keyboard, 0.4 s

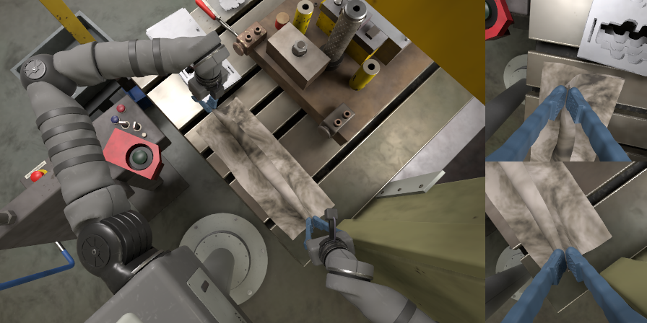R 201 810 -21, -3 92 39, 96 -7 26, 1. L -99 810 328, -9 99 -8, 73 12 67, 1. Camera 947, 0 98 19, 100 0 0

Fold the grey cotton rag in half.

R> a17 f48 s20 i1 q7 j7 z3 L> a19 f48 s20 k1 j1
